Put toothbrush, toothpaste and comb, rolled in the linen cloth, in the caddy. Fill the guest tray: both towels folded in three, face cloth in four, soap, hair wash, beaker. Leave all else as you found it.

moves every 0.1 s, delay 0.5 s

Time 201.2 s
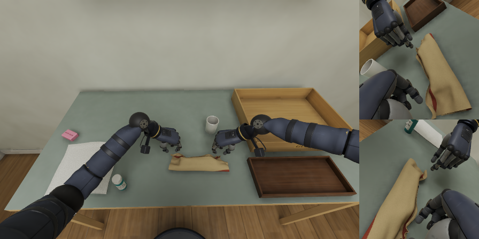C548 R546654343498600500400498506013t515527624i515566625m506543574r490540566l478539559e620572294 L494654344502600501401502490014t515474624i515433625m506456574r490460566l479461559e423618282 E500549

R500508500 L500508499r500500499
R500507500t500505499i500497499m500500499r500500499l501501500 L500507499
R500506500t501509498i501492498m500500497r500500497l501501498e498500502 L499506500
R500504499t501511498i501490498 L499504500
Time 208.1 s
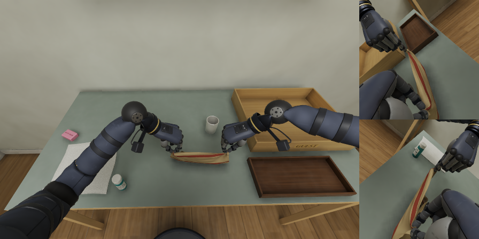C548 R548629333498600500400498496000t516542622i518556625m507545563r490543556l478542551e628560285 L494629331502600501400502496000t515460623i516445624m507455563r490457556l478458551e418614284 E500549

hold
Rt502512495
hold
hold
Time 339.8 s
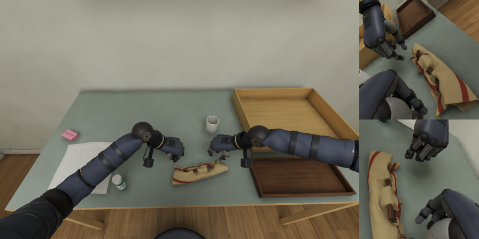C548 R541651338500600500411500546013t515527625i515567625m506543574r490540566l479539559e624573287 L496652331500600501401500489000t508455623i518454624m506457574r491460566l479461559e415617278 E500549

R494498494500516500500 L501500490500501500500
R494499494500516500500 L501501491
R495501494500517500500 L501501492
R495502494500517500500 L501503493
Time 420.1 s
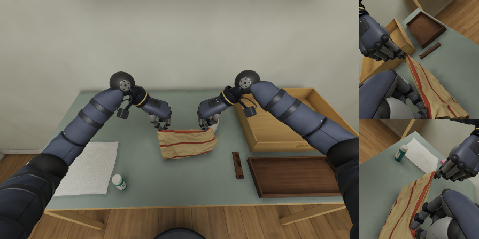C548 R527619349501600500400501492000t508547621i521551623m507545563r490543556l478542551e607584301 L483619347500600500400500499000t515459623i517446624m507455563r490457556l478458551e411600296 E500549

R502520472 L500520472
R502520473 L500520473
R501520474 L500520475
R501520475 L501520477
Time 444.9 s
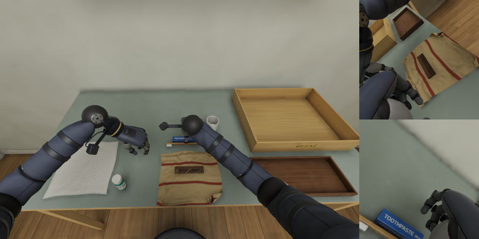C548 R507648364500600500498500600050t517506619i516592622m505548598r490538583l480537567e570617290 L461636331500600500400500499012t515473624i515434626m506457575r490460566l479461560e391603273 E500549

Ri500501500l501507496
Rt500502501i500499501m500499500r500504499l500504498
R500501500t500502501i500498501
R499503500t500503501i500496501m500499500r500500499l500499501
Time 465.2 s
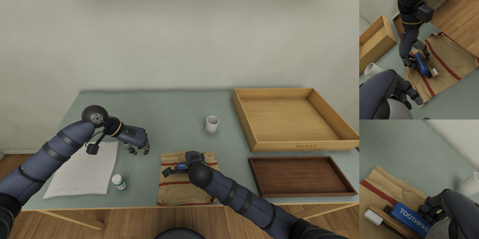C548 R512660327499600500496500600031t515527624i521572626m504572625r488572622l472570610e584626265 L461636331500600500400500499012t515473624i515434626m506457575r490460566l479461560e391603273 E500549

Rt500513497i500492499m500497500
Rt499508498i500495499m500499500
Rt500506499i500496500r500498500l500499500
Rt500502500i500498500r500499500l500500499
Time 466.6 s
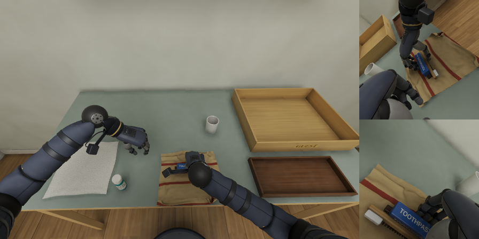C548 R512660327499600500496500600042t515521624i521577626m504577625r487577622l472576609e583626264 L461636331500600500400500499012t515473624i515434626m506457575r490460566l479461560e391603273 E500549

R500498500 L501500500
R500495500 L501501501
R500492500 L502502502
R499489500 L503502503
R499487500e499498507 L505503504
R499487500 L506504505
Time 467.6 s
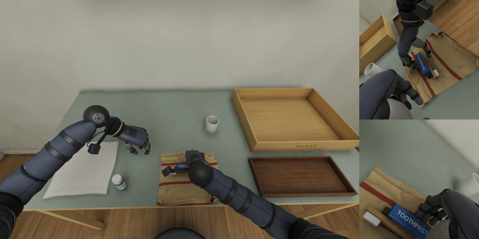C548 R512656327499600500496500600046t515517624i521577626m504577625r487578621l473580609e583626266 L462636332500600500400500499012t515473624i515434626m506457575r490460566l479461560e393604275 E500549

R509493505500484500500 L509505505500502500500
R511494507500483500500 L510505505501503500500i500498500
R513495508500483500500 L510505505501503500500t500501500
R514495509500483500500 L510505505500502500500t500502500i500498500
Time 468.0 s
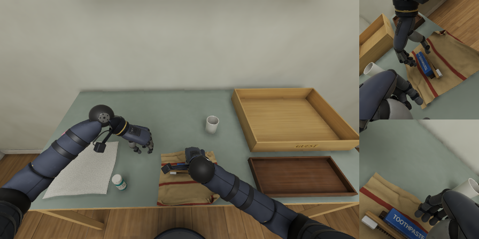C548 R512652327500600500491500600046t515517624i521577626m504577625r487578621l473580609e585624269 L465638335500600500400500500013t515473624i515434626m506457575r490460566l479461560e396605277 E500549

R515495509500483500500 L510505505500502500500
R516496510500483500500 L509505505500502500500i500498500
R516497511499483501500 L510505505500503500500
R516497511499483501500 L510505505500503500500t500501500i500498500
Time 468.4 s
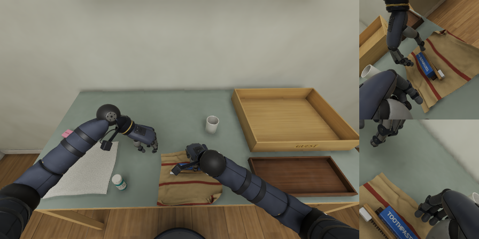C548 R515649330500600500467500594046t515517624i521577626m504577625r487578621l473580609e595618272 L469640337500600501400500504015t515475624i515432626m506457575r490460566l479461560e400606280 E500549

R516497511500483500500 L509505505500502500500
R515498510500484500500 L508505505500502500500t500502500i499498500
R513498509500484500500 L508505504501503500500
R510499508500483500500 L508505503
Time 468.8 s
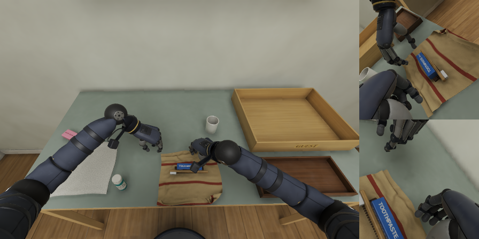C548 R522647335501600500444500583046t515517624i521577626m504577625r487578621l473580609e605610275 L473643339500600500400500507018t515476624i516430626m506457575r490460566l479461560e404607283 E500549

R508499508500483501500 L507505503500502500500
R508500508500483501500 L507505503500503500500
R507500507500483500500 L506505503
R506501506500483500500 L506505503500502500500
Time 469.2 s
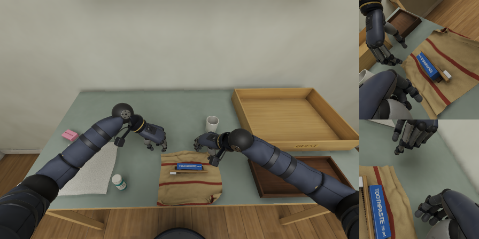C548 R528646339500600499425501566046t515517624i521577626m504577625r487578621l473580609e612602278 L477645341500600500401500511020t515478624i515429626m506457575r490460566l479461560e408607286 E500549

R505500506500483500500 L505505502500503500500
R505500506500483500500 L505505502500503501500
R504501506500483500500 L505505502500502501500
R504502506500484500500 L505504502500502500500
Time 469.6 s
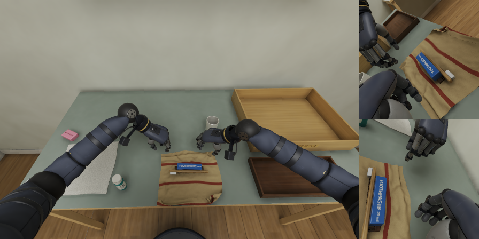C548 R532646343500600500410500545046t515517624i521577626m504577625r487578621l473580609e613598282 L480647343500600501401500515021t515478624i515428626m506457575r490460566l479461560e411608288 E500549

R503502505500486500500 L504504502500502500500
R502501503500488500500 L503503501
R501501502500491500500 L502502500501501500500
R501501502500494500500 L501501500501501500500
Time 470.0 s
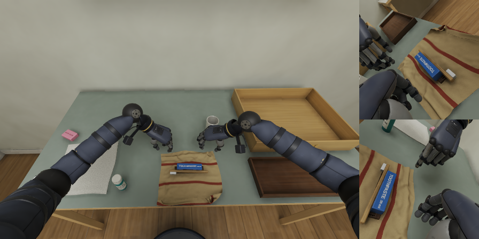C548 R534646346500600500402500520046t515517624i521577626m504577625r487578621l473580609e611596287 L483650344499600500402499519021t515478624i515428626m506457575r490460566l479461560e414608290 E500549

R501501501500497500500 L500500500500501500500
hold
L500500500
hold
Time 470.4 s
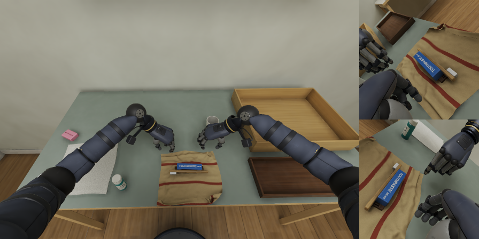C548 R535647348500600500400500500046t515517624i521577626m504577625r487578621l473580609e608596290 L484651345499600501402499521021t515478624i515428626m506457575r490460566l479461560e415608291 E500549

hold
Rt500497501i500504500m500496499r500499500
Rt500488502i498513501m501480488r500487496l501493499
Rt500479501i496522500m501472472r501470479l503476492
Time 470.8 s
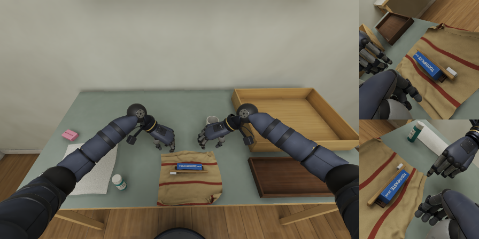C548 R536647348500600500400500496046t515517624i521577626m504577625r487578621l473580609e608596291 L484651345499600501402499522021t515478624i515428626m506457575r490460566l479461560e415608291 E500549

Rt500476498i495523497m502473458r502464455l506460471
Rt500483497m501487464r503478453l504469457
Rm501496482r501493472l502487463
Rm501498493l501498482
Rm500500497r500500498l500500493
Rt500502501i500502500m500500497r500501496l500500496
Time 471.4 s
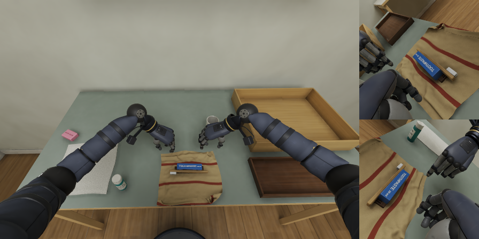C548 R536647348500600500400500496059t515500626i518596627m505552604r488554608l475562605e608596291 L484651345499600501402499522021t515478624i515428626m506457575r490460566l479461560e416608291 E500549

R499501501500499499500r500500498l500500498 L501501500500499500500
R499503501t500503501i500496500r500500498l501500499e498498504 L501502500
R498506501500498500500t500505501i500494501r500500499e498499503 L502503500500498500500
R498508501500497500500t500509501i500491501 L502504500500497500500
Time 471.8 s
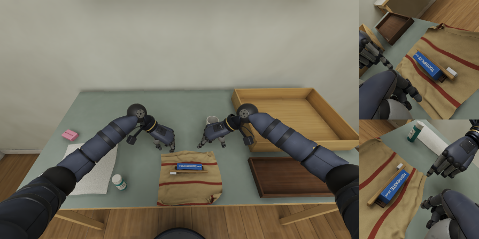C548 R536647348500600500400500496070t515488623i515602625m506543577r490540570l479539563e608596291 L484651345499600501402499522021t515478624i515428626m506457575r490460566l479461560e416608291 E500549

R497510502500496500500t500512500 L503505501500496500500
R497511503500496499500t500511500i500492500 L503506502500496500500
R497512502500496499500t500510500i500489500 L502506501500496501500
R498511502500495499500t500511500i500489500 L502507500500496501500
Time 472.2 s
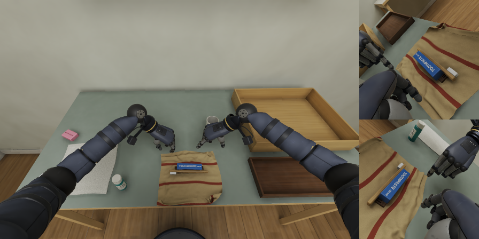C548 R535648349501600500400501495066t515491624i515600625m506544574r490540567l479539560e607596292 L485652345499600501402499521021t515478624i515428626m506457575r490460566l479461560e416608291 E500549

R499510501500496500500t500511500i500489500 L501507500500496500500
R499508500501497500500t500509500i500489500 L501507500500497500500
R500508499t500508500i500495500 L500507500
R501508500t500502500i500495500 L500507500
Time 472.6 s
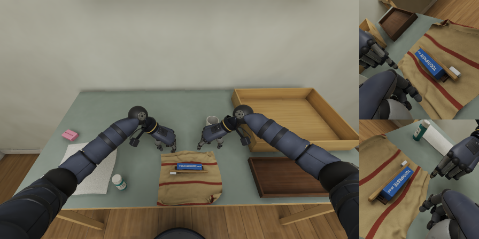C548 R534652350501600500400501490050t515503625i516592626m506544574r490540567l479539560e605597293 L486654345499600501401499516021t515478624i515428626m506457575r490460566l479461560e416609290 E500549

R500507500t500502500 L500507500
R500505500t500501499i500495499r500500499 L500506499
R500503500t500508498i500491498m500500498r500500498l500500498 L500504499
R500502500t500502500i499500500m501500500r500500499l500500499 L500503499
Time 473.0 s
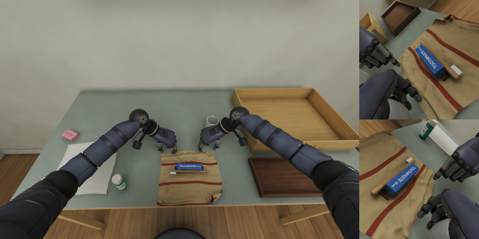C548 R534657350502600500401502484029t515516625i516576626m506544574r490540567l479539560e602598294 L487657345498600500401498510021t515478624i515428626m506457575r490460566l479461560e417610289 E500549

Rm500500501
R500501500m500500501r500500501l500500501
Ri500502500
hold
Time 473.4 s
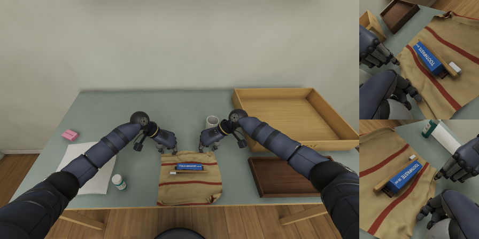C548 R534660350502600500401502484024t515519625i516572626m506543574r490540567l479539560e601599294 L486660345498600500401498510021t515478624i515428626m506457575r490460566l479461560e417611289 E500549

hold
hold
hold
hold
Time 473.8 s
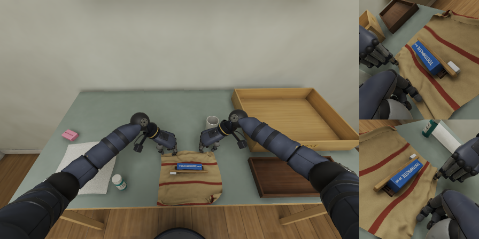C548 R534660350502600500401502484022t515521625i515572626m506543574r490540566l479539559e601599294 L486661345498600500401498510021t515478624i515428626m506457575r490460566l479461560e417611288 E500549

R500501500 L499501500
R500502499 L499502500
R500503499 L499504500
R500504500 L500505500
R500505500 L501505500
R500505500 L501505500
R500504499 L500504500
R500504499 L499505500500499500500i500499500
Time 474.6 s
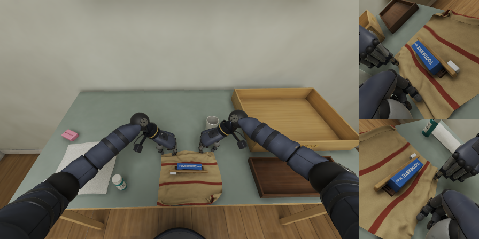C548 R534661350502600500401502484023t515521625i515573625m506543574r490540566l479539560e601600294 L486661345498600500401498510021t515478624i515428626m506457575r490460566l479461560e417611288 E500549

hold
R501504500 Li500498500
hold
Li499497500
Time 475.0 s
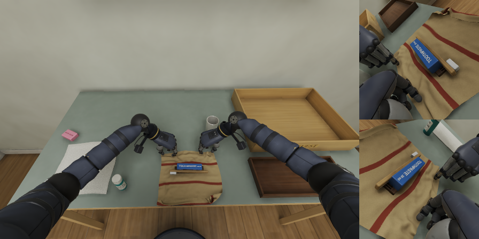C548 R534663350502600501401502484022t515521625i515573625m506543574r490540566l479539560e600600294 L487663345499600501401499510020t515478624i515429625m506457575r490460566l479461560e418612288 E500549

Rt500501500 Lt500499500i499499500
R501504500t500507499i500496500m500500499r500500499l500500499 Lt500493499i500505499m500500498r500500499l500500499
R500504500t501512498i501491499m500500497r500500497l501500498 L500504500t501487498i501512498m500500497r500500497l500500497
Rt501514497i502487498l501500497 Lt502482496i503518496m500500497
Rt500508498i501491498m500500497r500500497 Lt501488497i502513497m500500497r500500497l501500497
Rt500502500m500500497r500500497l501500497 L499503500t500495499i500507499m500500497r500500497l501499497
R502503500t500498501i500498500m500500497r500500497 L499503500t499502501i499502500m500500497r500500497
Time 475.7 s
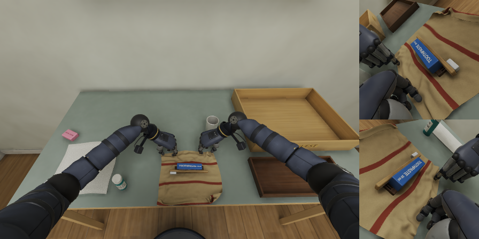C548 R534663350501600501401501484022t515521625i515572625m506543574r490540566l479539560e600600294 L487663346499600501400499509020t515478624i515429625m506457575r490460566l479461560e418612288 E500549

Rt500499501i500497500m500500497r500500497l500501498 L499503500t500504502i500501501l500500498
Rt500502500i501495500m500500497r500501497l500501498 L499503501t500505502i500498501m501500500r499500500l501500500
R501503500t500505499i501493499m500500497 L500503501t499506502i499496502m500500502r500500503l500500503
R501503500t500507498i501491498m500500497r500501498l500501498 Lt499507502i499495502m500500505r500500504l500500504
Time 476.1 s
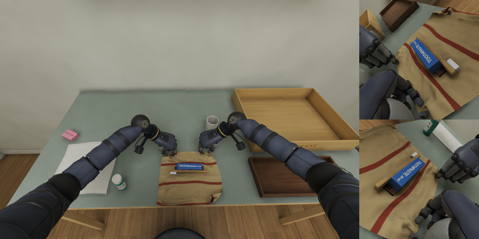C548 R533663350501600501401501484005t516535622i516565624m506543571r490540563l479539557e600601294 L487664345499600501400499510000t516461621i517440623m506457571r490460563l479461556e418612288 E500549

R501503500t500503499i500494498m500501498r500501498 Li499495502l500501503
Rt500502500i500495499 L500504500t500502501i499496501m500499504r500500503l500500503
R501502501t500502500i500495499m500501499r499501499l500501499 Lt500501501i499498501l500500502
Rt500505499i501493498r499501499 L500505500t500499500i499500501
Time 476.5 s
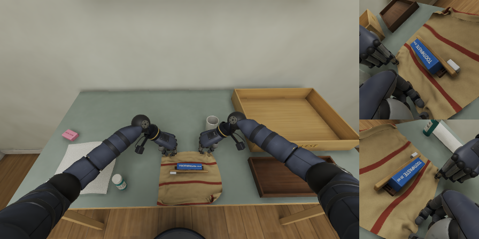C548 R533663350501600501401501484005t516534623i516564625m507543567r490540559l479540554e600601294 L487663346499600501400499510002t516465623i516440624m507457569r490460561l479460554e419612288 E500549

R500502501t501510497i502488496 L501505500t501492498i501505499m500500499r500499500
Rt501508498i502490497r500501499 Lt501484495i502512496m500500497r500500497l500500497
Rt500505498i501493498r500501499 Lt501485496i502512496l501500497
Rt500503499i500495499 Lt500492498i501508497m500500497r500500497
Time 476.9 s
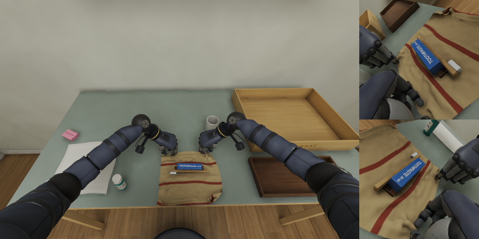C548 R533663350501600501401501484000t516539622i516559623m507544564r490541557l479541552e599601294 L488663346499600501400499509007t515470624i516438625m506457574r490460565l479461559e419612289 E500549

Rt500501500i500497499m500501499 Lt500499500i501505499m500500497r500500497l501499498
Rt500503499i501495498 Lt501494498i502509497m500500497l500500498
R500502501 L498504500t501495498m500500497r500500497l500500498
Rt501509497i502489496m500500501 Lt501490496i502514494m500500497r500500497l500500498
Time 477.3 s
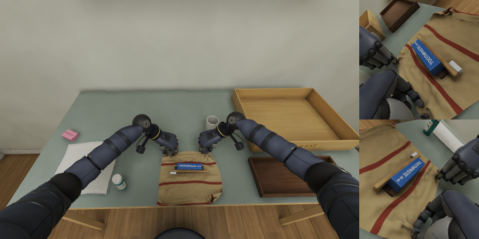C548 R532663350501600500401501484000t516542622i517556623m507545563r490542556l478542551e599601294 L488663346499600501400499510000t516459622i516443624m506456572r490460564l479461558e419612289 E500549

R500502500t501513495i502486495 L499504499t501488495i502515494m500500497l500499498
Li502515494m500500497r500499498l500499498
R500502500i503485494 L499503500m500500497r499499498l500499498
R500502500t502514495m500500499 Lt501488495i503515494
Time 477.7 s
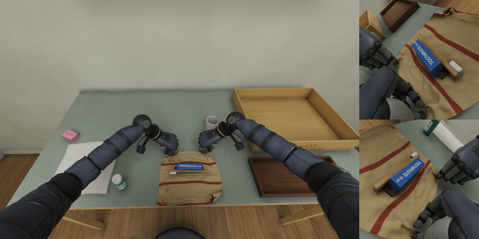C548 R532663350501600500401501484000t516542622i516556623m507545562r490543556l478542551e599601294 L489663346499600501400499510000t516457622i517444624m507456569r491460561l479460555e419612289 E500549

R500502500i503485494 L499503500m500499498r499499499
R500503500 Ll500499499
Rt502513495i502485494 L499503500r500498499
R500502500t502512495i501487494
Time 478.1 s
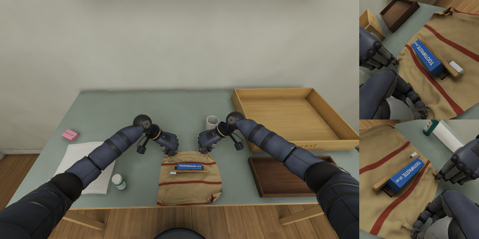C548 R532663350501600501401501484000t516542622i516555624m507545563r490543556l478542551e599601294 L489664345499600501400499509000t516454621i517447623m507456565r491460558l479459553e419612289 E500549

Lt501488495
hold
Ri501486494
hold
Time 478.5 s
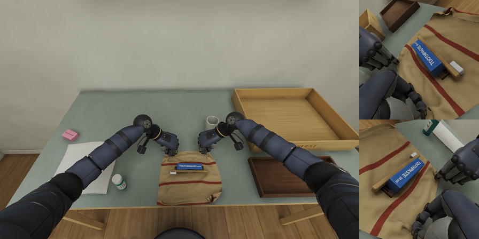C548 R532663350502600500401502484000t515545621i518552623m507545562r490543556l478542551e599601294 L489663346499600501400499509000t516455621i518446624m507455563r490459557l478459552e420612289 E500549

R500501501 L499502499
R500499501t505514494 L500500499
R500497500t504512496i502488495m500500502r500500501 L500497500t501491497i501513495
R500493500t503503499i501495498r500499504l500499501 L500494501t501492498i501511496
R500492500t503488502i499509501m500497507r500497506l500499504 L500492500t500495498i500509496m500500501r500500501l500500501
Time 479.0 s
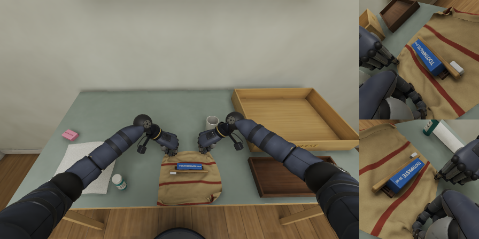C548 R531663350502600500401502484000t513544622i517552623m507545562r490543556l478542551e599601294 L489663346499600501400499509000t516455621i518446624m507455563r490457556l478458551e420612289 E500549

R499494499500501500500t502487502i498510502m499499506r500499505l501498507 L501494499t500501500i499502499m500501505r500501504l501502503
R499496499500502501500t501486502i498512502 L501496500500499499500t500514502i498491501m500502508r500503505l501501505
R498497500500502501500t500487501i499512501m500500502r500500502 L502498501500498499500t500521503i498482502m500501506r500501505l500502504
R497498500499502501500t501492500i500508500m500500502r500500502l500500502 L502499500500498499500t499514502i498488501
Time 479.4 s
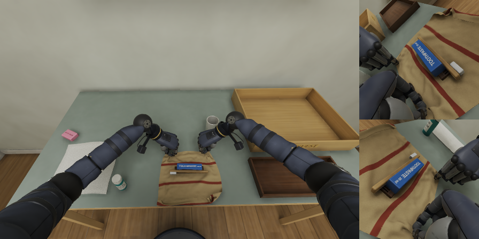C548 R531662350502600500401502484000t513544622i517553624m507545564r490542557l478541552e599600294 L489662345498600501400498509000t516456622i518446624m507455563r490457556l478458551e419612289 E500549

Rt501487500i500513500m500500502r500500502 L502499499500498499500t499515500i498486500m500500502r500500502l500500502
Rt500490500m500500502r500500502 L500499500t500511500i500490500m500500502r500500502l501500502
Rm500500502 Li500491500r500500502
Rm500500503 Lt500505500m499500503r500500502l500500502
